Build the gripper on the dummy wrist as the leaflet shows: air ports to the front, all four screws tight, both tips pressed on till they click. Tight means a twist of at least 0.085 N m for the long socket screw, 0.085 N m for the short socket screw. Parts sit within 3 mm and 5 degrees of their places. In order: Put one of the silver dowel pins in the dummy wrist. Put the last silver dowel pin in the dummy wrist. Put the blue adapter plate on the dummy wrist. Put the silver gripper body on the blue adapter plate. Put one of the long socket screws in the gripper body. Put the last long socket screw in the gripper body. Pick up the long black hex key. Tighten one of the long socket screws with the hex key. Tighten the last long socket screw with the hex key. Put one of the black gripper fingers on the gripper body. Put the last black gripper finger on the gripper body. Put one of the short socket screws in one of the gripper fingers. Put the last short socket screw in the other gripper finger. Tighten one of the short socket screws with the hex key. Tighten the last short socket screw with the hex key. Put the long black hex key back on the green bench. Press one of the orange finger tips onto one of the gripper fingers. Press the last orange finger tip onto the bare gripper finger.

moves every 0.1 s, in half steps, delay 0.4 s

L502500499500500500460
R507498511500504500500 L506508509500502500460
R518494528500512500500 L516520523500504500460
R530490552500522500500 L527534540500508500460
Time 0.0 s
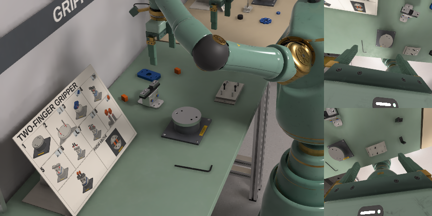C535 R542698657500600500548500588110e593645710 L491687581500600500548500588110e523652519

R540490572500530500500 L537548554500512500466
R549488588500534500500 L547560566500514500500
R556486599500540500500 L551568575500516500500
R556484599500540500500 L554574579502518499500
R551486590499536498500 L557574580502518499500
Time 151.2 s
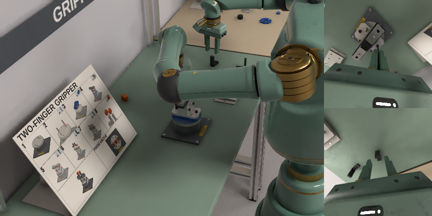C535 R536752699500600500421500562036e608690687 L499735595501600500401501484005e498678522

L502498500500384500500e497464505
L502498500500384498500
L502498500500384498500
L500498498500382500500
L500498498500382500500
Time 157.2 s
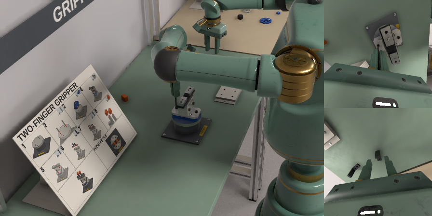C535 R536752699500600500421500562036e608691687 L499735595500600500562500422005e497662525

L502498500500382500500
L502500500500384500500
L502498500500384500500e513462518
L502498500500392500500
L502498500500434500500
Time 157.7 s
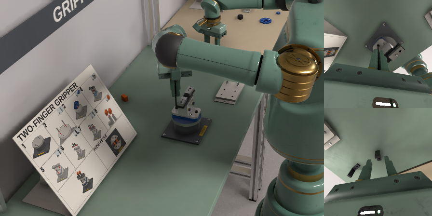C535 R536752699500600500421500562036e608690687 L499735595500600500598500521005e499653528

L500498498502476500500
hold
L500498498500500500500
hold
hold
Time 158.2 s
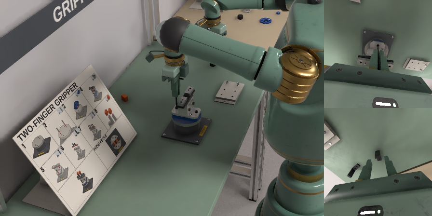C535 R536752699500600500421500562036e608691687 L499735595500600499539500592005e502645532

L500506500
L500510500
L500510500500502500500
L500506500500510500500
L500502498500532500500
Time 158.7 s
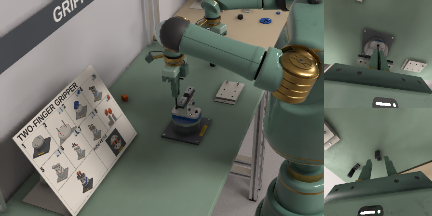C535 R536752699500600500421500562036e608691687 L499735595500600500538500593005e502645532

L500500498502556500500
L500500498502584500500
L500500500500606500500e490530487
L500500500500614502500
L500502500500616502500
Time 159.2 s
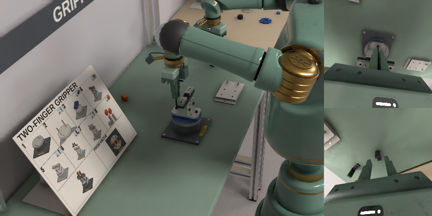C535 R536752699500600500421500562036e608691687 L499737595501600500548500588005e501647532

L500502498500618500500
L500502498500618500500e495532491
L500500498500616500500
L500500498500616500500
L500500498500618500500
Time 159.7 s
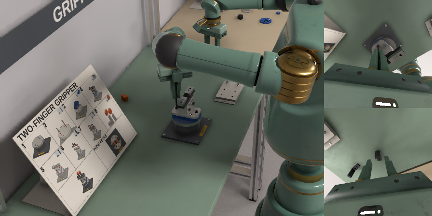C535 R536752699500600500421500562036e608691687 L499737595500600500599500510005e498655528

L500502498500618502500
L500502498502616502500e499526494
L500502498500616500500
L500500500500618500500
L500500500500618502500
